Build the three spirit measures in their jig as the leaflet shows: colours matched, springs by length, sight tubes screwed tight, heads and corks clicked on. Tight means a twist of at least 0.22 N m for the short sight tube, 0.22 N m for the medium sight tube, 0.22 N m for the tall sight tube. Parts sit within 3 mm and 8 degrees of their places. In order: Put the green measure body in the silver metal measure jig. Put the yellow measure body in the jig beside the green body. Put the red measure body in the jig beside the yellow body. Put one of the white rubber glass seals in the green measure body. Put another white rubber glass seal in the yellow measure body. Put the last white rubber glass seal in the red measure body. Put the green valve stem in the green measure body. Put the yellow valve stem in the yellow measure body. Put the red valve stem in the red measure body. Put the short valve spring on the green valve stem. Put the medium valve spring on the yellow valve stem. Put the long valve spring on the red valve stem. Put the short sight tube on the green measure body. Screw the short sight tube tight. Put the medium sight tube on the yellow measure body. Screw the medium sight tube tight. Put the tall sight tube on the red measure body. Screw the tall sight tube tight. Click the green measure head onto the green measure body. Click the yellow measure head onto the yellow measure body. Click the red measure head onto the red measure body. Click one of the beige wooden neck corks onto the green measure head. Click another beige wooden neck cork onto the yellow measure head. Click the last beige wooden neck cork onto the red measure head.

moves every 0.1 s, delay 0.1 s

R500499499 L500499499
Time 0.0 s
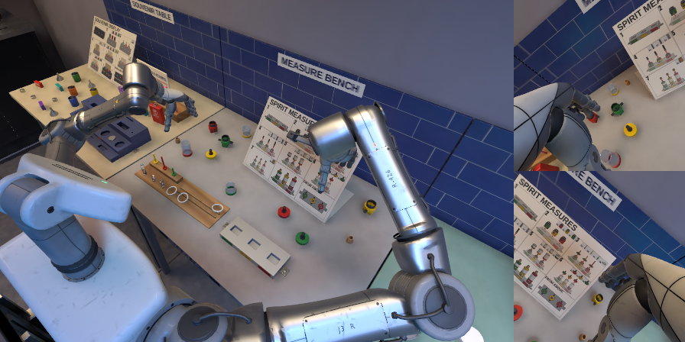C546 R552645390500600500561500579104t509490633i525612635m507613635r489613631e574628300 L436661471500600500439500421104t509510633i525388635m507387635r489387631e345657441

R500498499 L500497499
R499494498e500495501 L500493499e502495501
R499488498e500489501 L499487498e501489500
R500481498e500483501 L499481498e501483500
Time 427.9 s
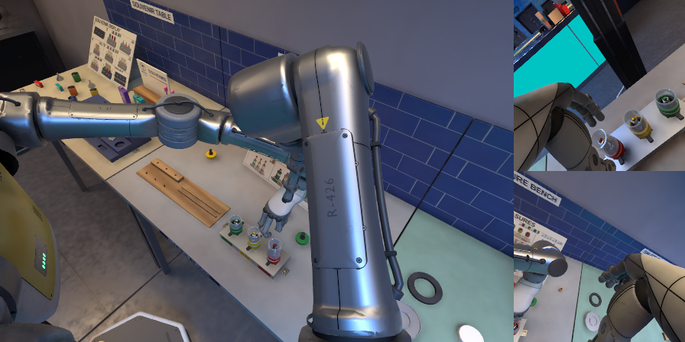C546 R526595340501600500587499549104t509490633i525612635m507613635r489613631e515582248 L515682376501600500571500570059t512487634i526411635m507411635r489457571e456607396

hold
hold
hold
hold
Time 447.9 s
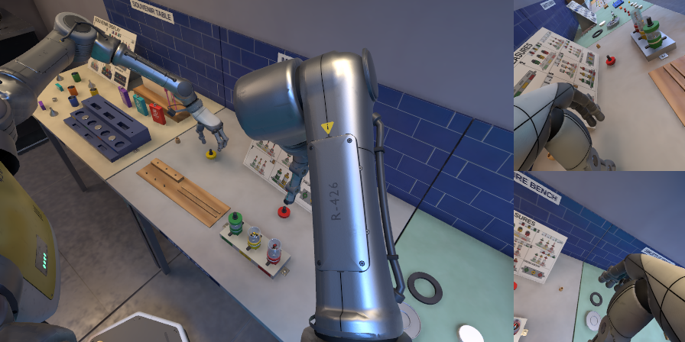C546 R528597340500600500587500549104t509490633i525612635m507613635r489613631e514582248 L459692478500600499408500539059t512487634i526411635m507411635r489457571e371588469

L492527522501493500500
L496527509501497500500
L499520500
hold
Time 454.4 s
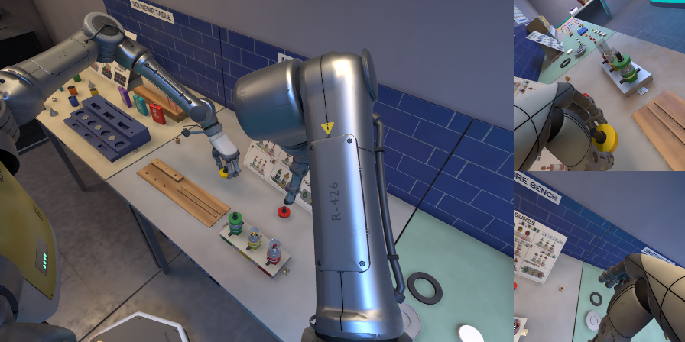C546 R529597340500600500587500549104t509490633i525612635m507613635r489613631e514582248 L477694438499600499427500569036t514477634i526425635m506424635r489453560e395586464

L522489447499515500500t502468490e535503485
L521490447499514500500t502468490
L521489446499514500500t501468490
L522489446500514500500t501468490e537507479
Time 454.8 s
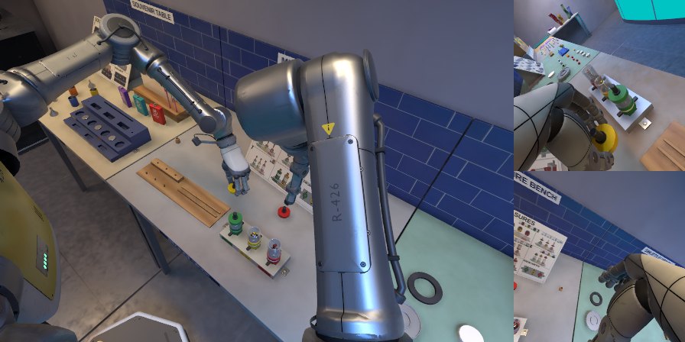C546 R529597340500600500587500549104t509490633i525612635m507613635r489613631e514582248 L486690416499600499443500582036t514477634i526425635m506424635r489453560e409585458

L522489447500515500500t501468490e538507476
L522489447499514500500t501468490e537508474
L520492449499514500500t501468490
L518499453499513500500t501468490
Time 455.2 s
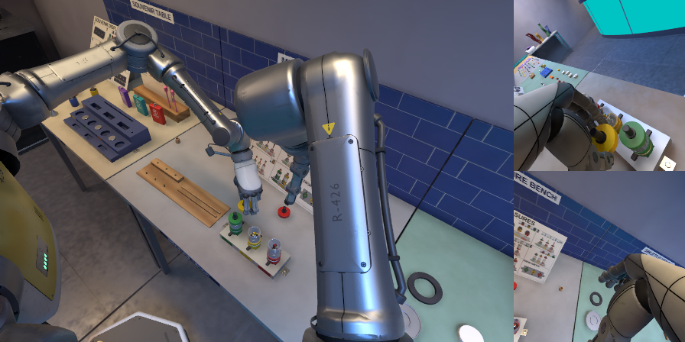C546 R529597340500600500587500549104t509490633i525612635m507613635r489613631e514582248 L496686394498600499462500592036t514477634i526425635m506424635r489453560e424586448

L514507464500510499500t501468490
L506516481t501468490e515519485
L501516495t501468490e506515493
L498509501t501468490e501510498
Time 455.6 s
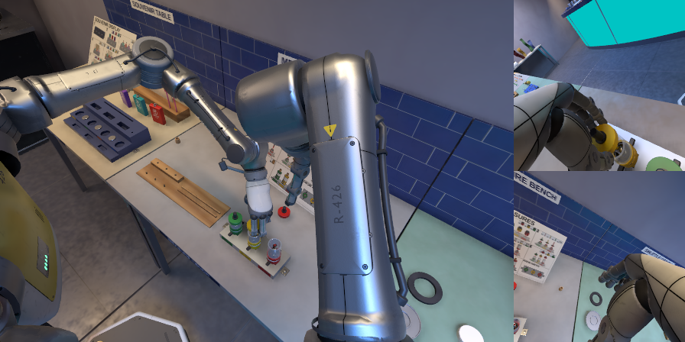C546 R529597339500600500587500549104t509490633i525612635m507613635r489613631e514582248 L502689379498600499475500597036t514477634i526425635m506424635r489453560e433592439

Lt501468490e501505499
Lt501468490
Lt501468490
Lt501468490
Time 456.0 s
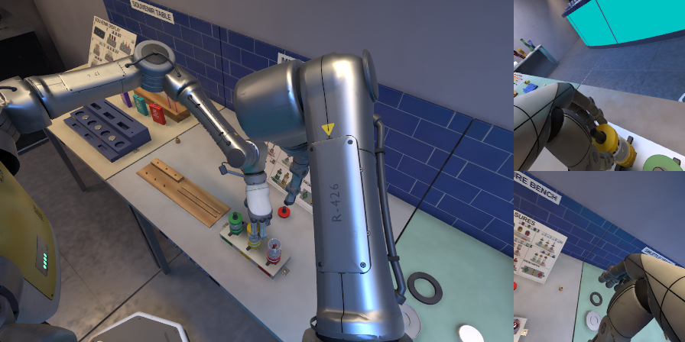C546 R529597340500600500587500549104t509490633i525612635m507613635r489613631e514582248 L502691379498600499475501597036t514477634i526425635m506424635r489453560e434594439

Lt501468490
Lt501468490
L497500501t501468490
L497500502t501468490
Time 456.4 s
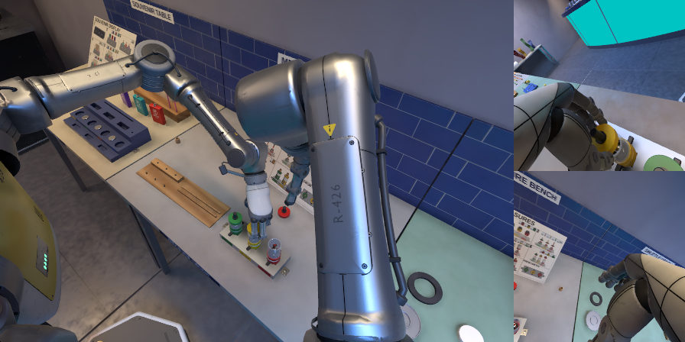C546 R529597339500600500587500549104t509490633i525612635m507613635r489613631e514582248 L502691379498600499475500597036t514477634i526425635m506424635r489453560e434594439

Lt501468490
Lt501468490
Lt501468490
Lt501468490
L498499499501500497500t500468490
L498500498502500494500t500468490
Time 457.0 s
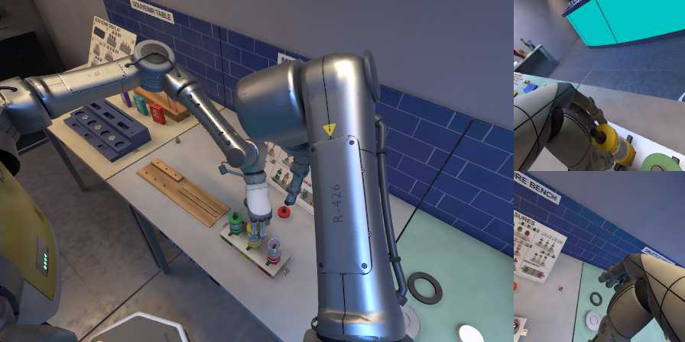C546 R529597340500600500587500549104t509490633i525612635m507613635r489613631e514582248 L501691379498600499475500597036t514477634i526425635m506424635r489453560e433594439

L497500498503500492500t500468490
L496501499503500491500t500468490
L497501500501500493500t500468490
L497503500t500468490
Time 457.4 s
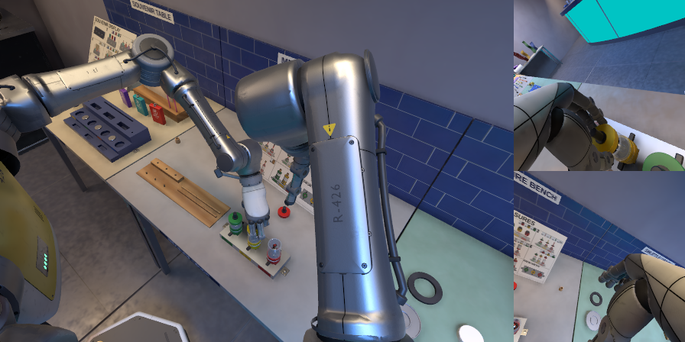C546 R529597340500600500587500549104t509490633i525612635m507613635r489613631e514582248 L501692379508600503475499597036t514477634i526425635m506424635r489453560e433589440

L497503500t500468490
L496502499t500468490
L497501499500500503500t500468490
L500501500499500506500t500468490
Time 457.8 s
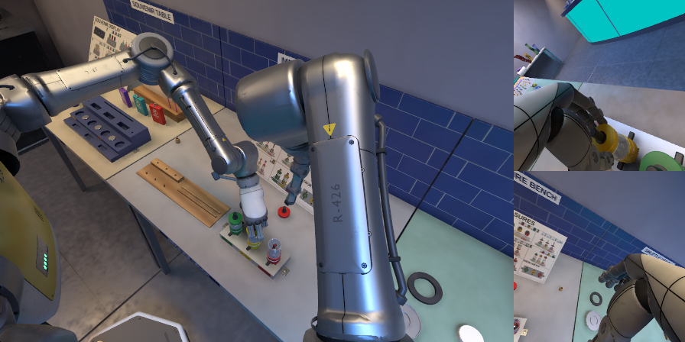C546 R529597340500600500587500549104t509490633i525612635m507613635r489613631e514582248 L501693379511599502475500597036t514477634i526425635m506424635r489453560e433589440

L502501501498500509500t500468490
L502500501497500509500t500468490
L501499501498500507500t500468490
Lt500468490
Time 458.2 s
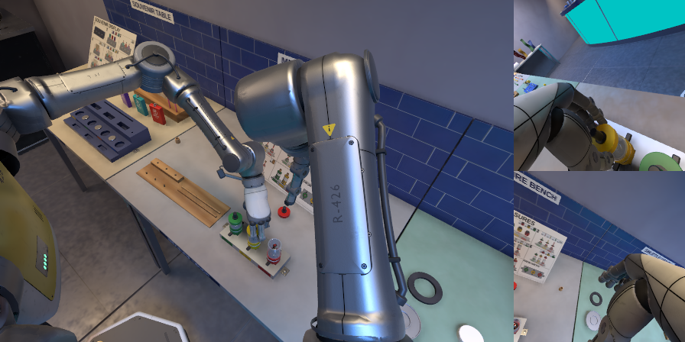C546 R529597339500600500587500549104t509490633i525612635m507613635r489613631e514582248 L501694379500600500475500597036t514477634i526425635m506424635r489453560e433596439

Lt500468490
Lt500468490
Lt500468490
Lt500468490
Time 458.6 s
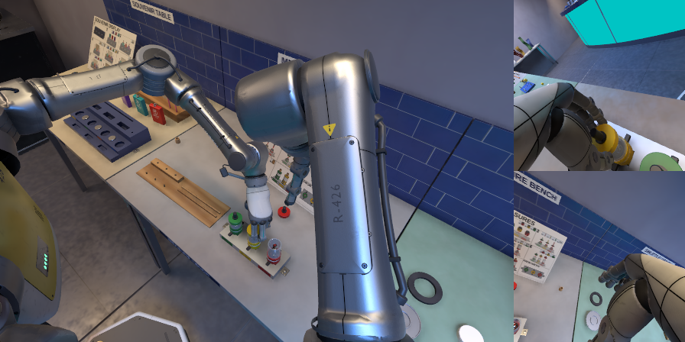C546 R529597339500600500587500549104t509490633i525612635m507613635r489613631e514582248 L501694379497600499475500597036t514477634i526425635m506424635r489453560e434597439

L499500500t500468490
L498503500t500468490
L498505500t500468490
L498504500t500468490m500515495
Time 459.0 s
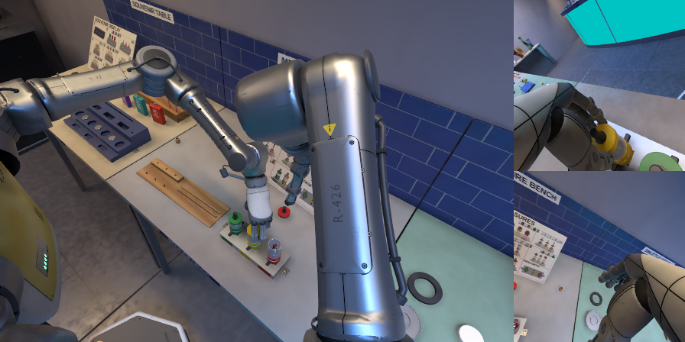C546 R529597340500600500587500549104t509490633i525612635m507613635r489613631e514582248 L502695379497600499475500597036t514477634i526425635m506424635r489453560e434597439

Lt500468490
Lt500468490
Lt499468490m500514495
L498502500t499468490
L498499500t499468490
L498497500t499468490e502499498
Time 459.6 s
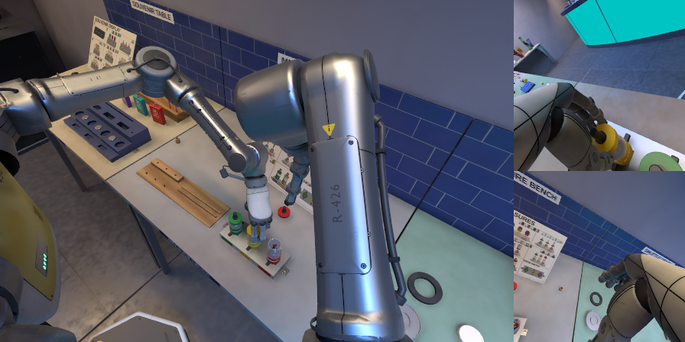C546 R529597340500600500587500549104t509490633i525612635m507613635r489613631e514582248 L502695379497600499475500597036t514477634i526425635m507425635r489453560e434598438

L499496500t499468490
L499495500t499468490
Lt498473493i498513497m500511497
Lt498477494i498511497m500509497
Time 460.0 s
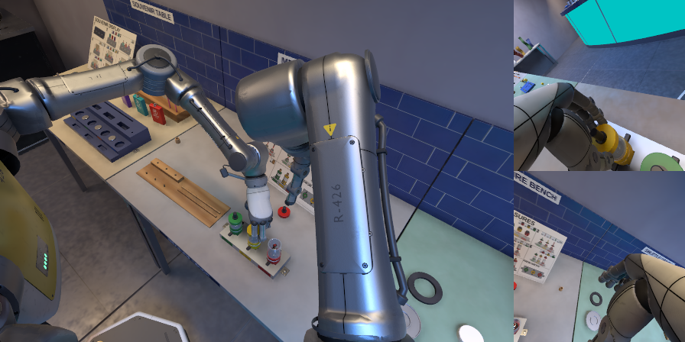C546 R529597340500600500587500549104t509490633i525612635m507613635r489613631e514582248 L502694379497600500475500597036t514477634i526425635m507425635r489453560e434596438

Lt498477494
Lt498477494i498512497
L498500500t498477494
L498502500t498478495
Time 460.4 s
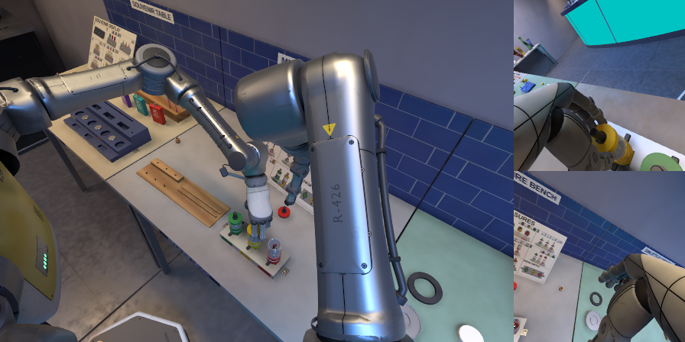C546 R529597340500600500587500549104t509490633i525612635m507613635r489613631e514582248 L502694379497600500475500597037t514477634i526424635m507424635r489453560e434596438

L498503500t498478495
Lt498477494m500510497
Lt498477494
Lt498477494
Lt498477494
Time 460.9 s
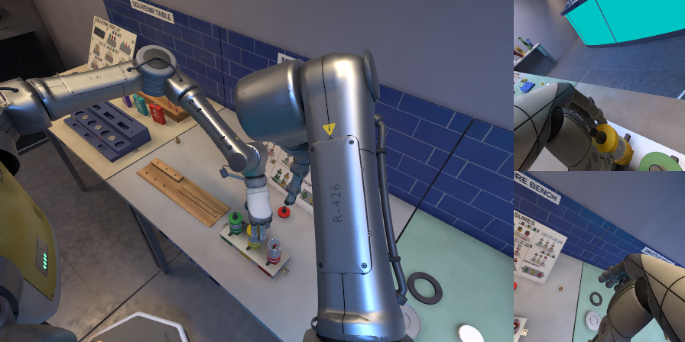C546 R529597340500600500587500549104t509490633i525612635m507613635r489613631e514582248 L502695379497600499475500597038t514478634i526424635m507424635r489453560e434597438

Lt498486497i499507498m500506498
Lt500498500i500501500m500501500
Lt500501500i500499500m500499500
hold
Li500499500m500499500
Lt500501500i500499500m500499500
Lt499503500i500496500m500496500
Lt499507500i500491500m500491500r500502504
Lt499508500i500490500m500490500r500501505
Lt499504500r500501506
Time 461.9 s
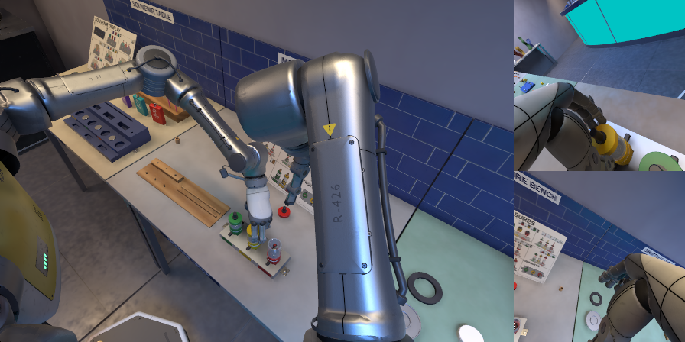C546 R529597340500600500587500549104t509490633i525612635m507613635r489613631e514582248 L502695379497600500475500597049t513483634i526418636m507418635r489454561e434597438

Lr500501506
hold
L498495500r500502504
L498486500r500501502
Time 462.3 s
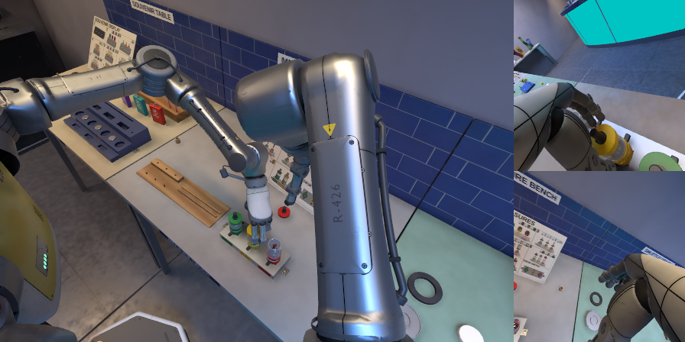C546 R529597340500600500587500549104t509490633i525612635m507613635r489613631e514582248 L501695379497600500475500597060t512487634i526412635m507411635r489456569e434597438

L499475500
L499467500e498481504
L503468506500498500500e498482503
L512481519500492500500e498491502
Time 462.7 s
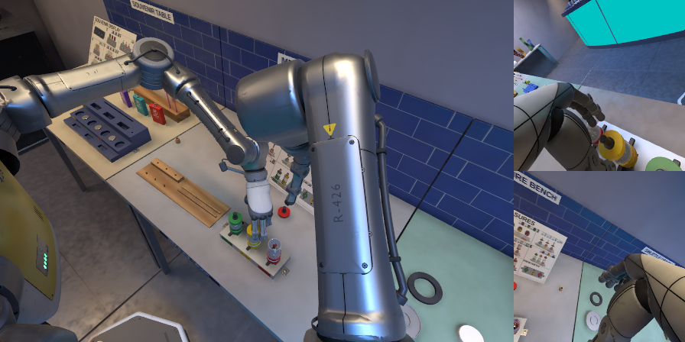C546 R529597340500600500587500549104t509490633i525612635m507613635r489613631e514582248 L502686379497600500475500597060t512487634i526412635m507411635r489457571e433591440

L522496531500487499500e499504502
L527509538500484499500e500514501
L529514541500483499500e503517497
L527519540501482499500e505523495
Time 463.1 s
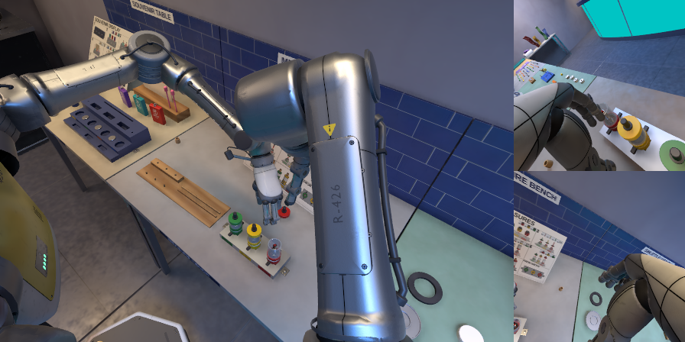C546 R529597339500600500587500549104t509490633i525612635m507613635r489613631e514581248 L510682390498600499460500592060t512487634i526412635m507411635r489457571e432589441

L528517539501482498500e505523494
L528518538501483498500e507525490
L525521535501485499500e510526485
L517528525501489499500
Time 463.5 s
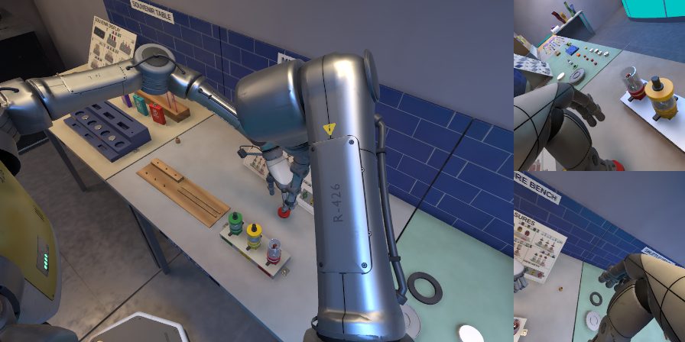C546 R529597340500600500587500549104t509490633i525612635m507613635r489613631e514582248 L523690406499600499439500579060t512487634i526412635m507411635r489457571e434597439

L509531514501493499500
L503528506
L500520501
L498511499
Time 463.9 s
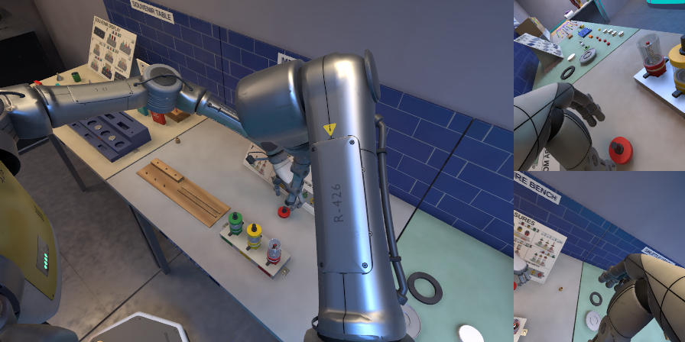C546 R529597340500600500587500549104t509490633i525612635m507613635r489613631e514582248 L528702413499600499430500572060t512487634i526412635m507411635r489457571e436609434

L497503499501500499500
hold
L498498500
hold
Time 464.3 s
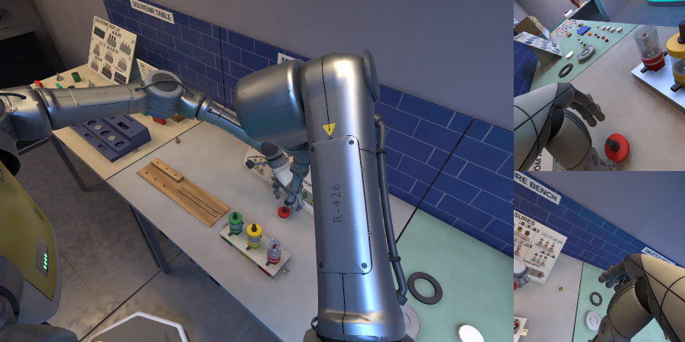C546 R529597340500600500587500549104t509490633i525612635m507613635r489613631e514582248 L528705413500600500430500572060t512487634i526412635m507411635r489457571e436611433

hold
L499498499
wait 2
L498498500
hold
L498499500
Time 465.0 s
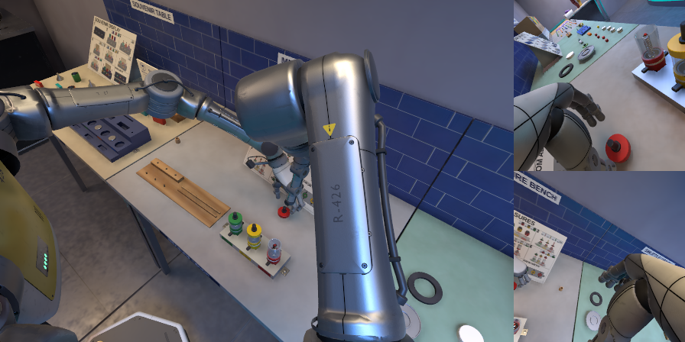C546 R529597340500600500587500549104t509490633i525612635m507613635r489613631e514582248 L528705413500600500430500572060t512487634i526412635m507411635r489457571e436611433

L497506500
L497514500
L497519500
L497520499
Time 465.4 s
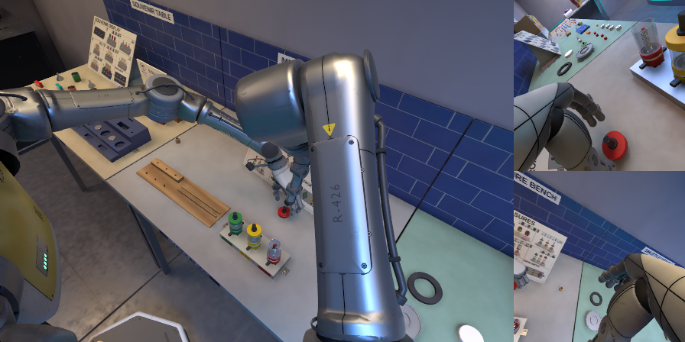C546 R529597340500600500587500549104t509490633i525612635m507613635r489613631e514582248 L528709413500600500430500572060t512487634i526412635m507411635r489457571e436613432

L497519499e505519484
L498516499e506516483
L498509500
hold
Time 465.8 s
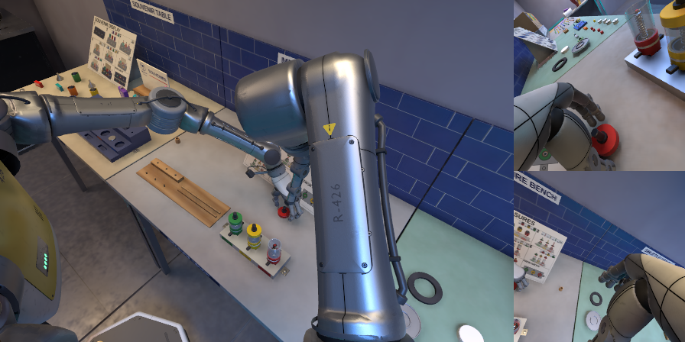C546 R529597340500600500587500549104t509490633i525612635m507613635r489613631e514582248 L528717413500600500430500572060t512487634i526412635m507411635r489457571e438620427

hold
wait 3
Lt500497500i500503500m500503500
Lt501495500i500505500m500505500
Lt501495500i500505500m500505500
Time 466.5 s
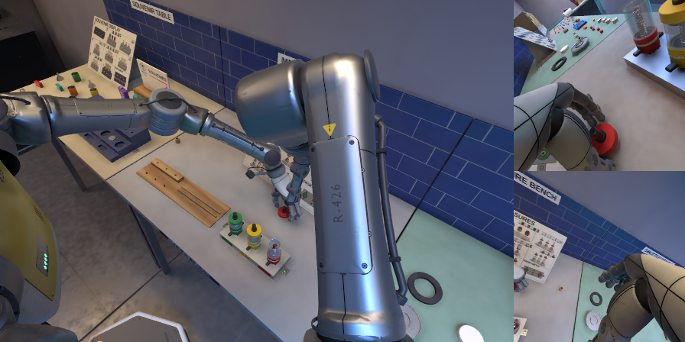C546 R529597340500600500587500549104t509490633i525612635m507613635r489613631e514582248 L528717413500600500430500572057t513486634i526413635m507413635r489457571e438621427

Lt501496500i500505500m500505500
Lt501496500i500505500m500505500
Lt501496500i500505500m500505500
Lt501496500i500505500m500505500
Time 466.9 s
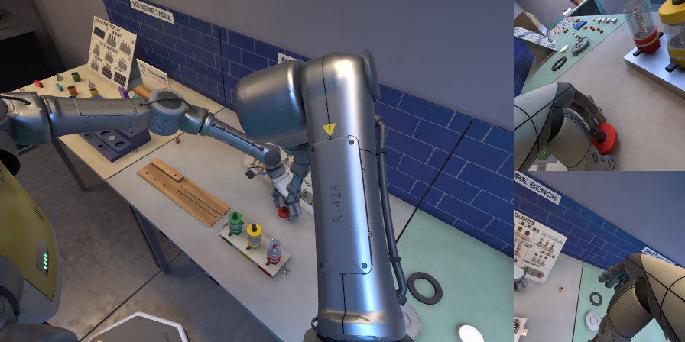C546 R529597340500600500587500549104t509490633i525612635m507613635r489613631e514582248 L528717413500600500430500572044t514480634i526420635m507420635r489457571e438621427

Lt501496500i500505500m500505500
Lt500501500i500501500m500505500
Lt500497499i499502499m500502499
Lt501483497i499508498m499506498r500500498
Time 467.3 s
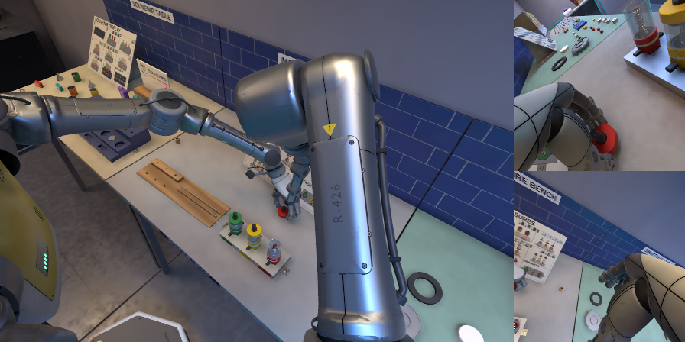C546 R529597340500600500587500549104t509490633i525612635m507613635r489613631e514582248 L528717413500600500430500572040t514480634i526423636m507424636r489457571e438621427

Lt503471493i498514497m499511496r500500497
Lt503467490i498516496m499514495r500500497
Lt503469490i498517495r500500497
Lt503468490i498519495m500516494r500500497
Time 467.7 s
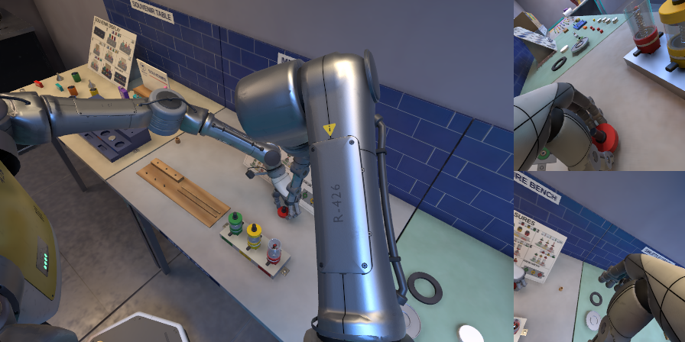C546 R529597340500600500587500549104t509490633i525612635m507613635r489613631e514582248 L528717413500600500430500572036t514476634i526424635m506425635r489457568e438621427

Lt503469490r500500497
L498496499t503468490r500499497
L498489499t503468490r500499497
L498482500t503468490i497518495r500499497
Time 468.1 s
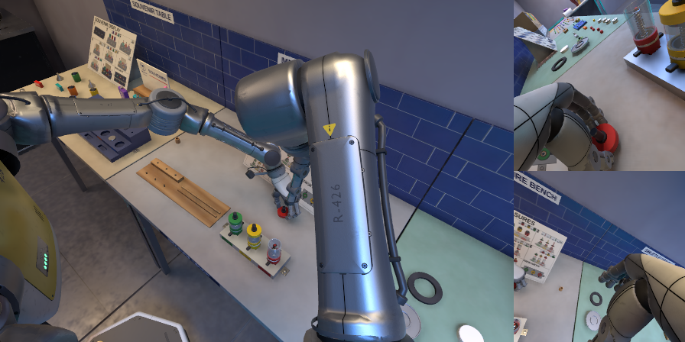C546 R529597340500600500587500549104t509490633i525612635m507613635r489613631e514582248 L528716413500600500430500572035t514476634i526424635m507425635r489456564e438621427

L497479500t503468490
L497483500t503468490r500499498
L498490500t503468490
Lt502468490r500498499
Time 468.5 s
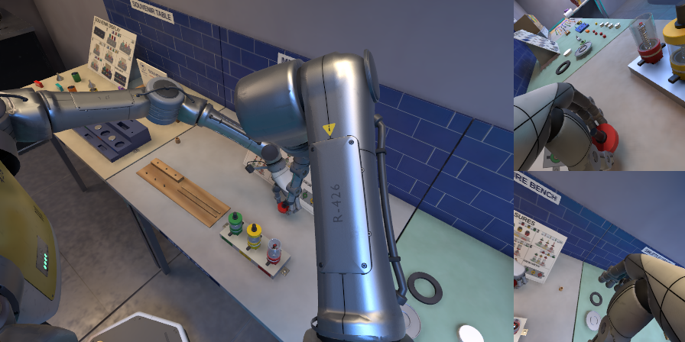C546 R529597340500600500587500549104t509490633i525612635m507613635r489613631e514582248 L528710413500600500430500572036t514476634i526424635m507425635r489455561e437615431

Lt502468490
Lt502468490
Lt502468490
Lt502468490
L497498499t502468490
Lt502468490
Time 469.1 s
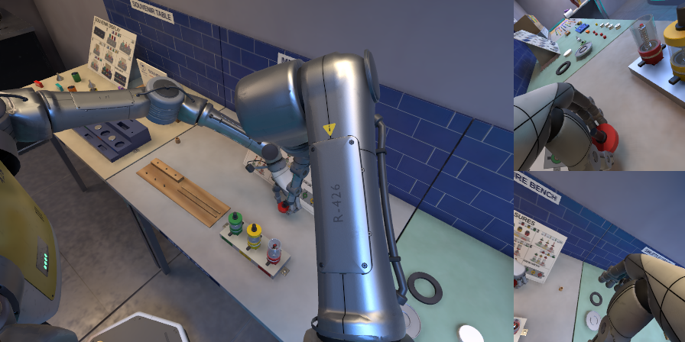C546 R529597340500600500587500549104t509490633i525612635m507613635r489613631e514582248 L528710413500600500430500572036t514476634i526424635m507425635r489453560e437615431

Lt502468490
Lt502468490
Lt502468490
Lt502468490
L497490497t502468490
L497480494500501500500t502468490
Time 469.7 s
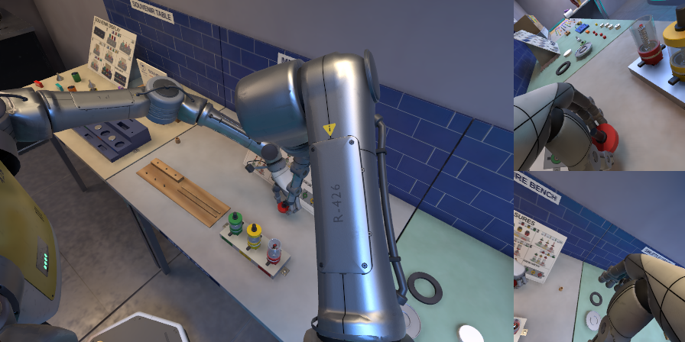C546 R529597340500600500587500549104t509490633i525612635m507613635r489613631e514582248 L528709413500600500430500572036t514476634i526424635m507425635r489453560e437615431

L494472483500503500500t502468490e501476506
L491470469500505500500t502468490m499515495e505470503
L489471458499506500500t502468490e507469499
L489473454499507500500t502468490e507474496
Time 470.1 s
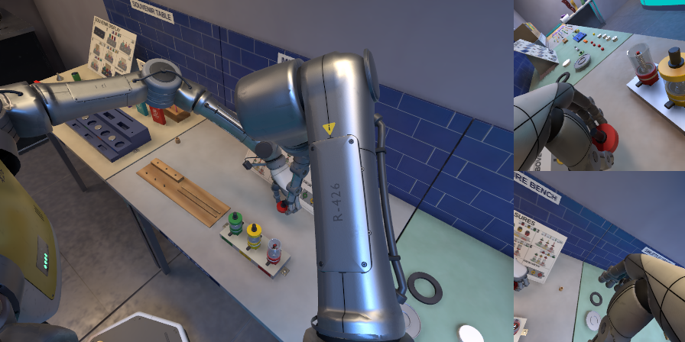C546 R529597340500600500587500549104t509490633i525612635m507613635r489613631e514582248 L526699404500600500434500575036t514476634i526424635m507425635r489453560e436604435

L488474453499508501500t502468490e509476492
L488474453500508501500t502468490e510476490
L488475452499508501500t502468490e511478487
L488476453499508501500t502468490e511480485
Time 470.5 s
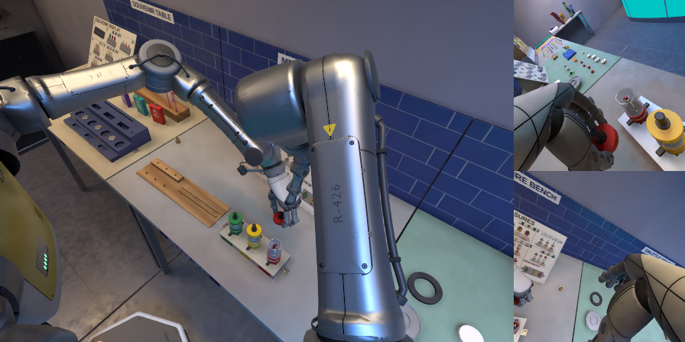C546 R529597339500600500587500549104t509490633i525612635m507613635r489613631e514582248 L521689385499600500442500582035t514476634i526424635m507425635r489453560e440591432

L489480455499507500500t501468490e510484485
L488491459500506500500t501468490
L493501474499504500500t501468490
L496514489t501468490
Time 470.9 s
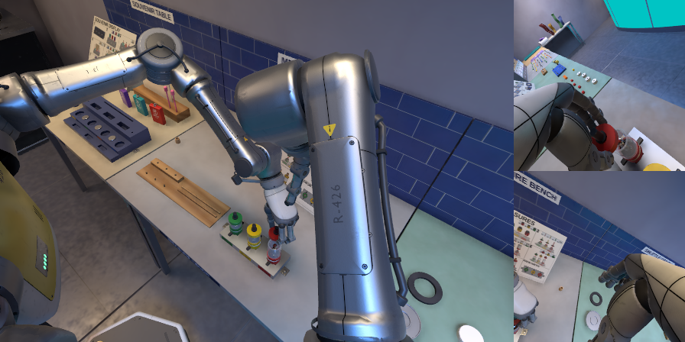C546 R529597339500600500587500549104t509490633i525612635m507613635r489613631e514582248 L517683367499600499450500587036t514476634i526424635m507425635r489453560e444581426

L498514499t501468490
Lt501468490
L498499500t501468490
Lt501468490
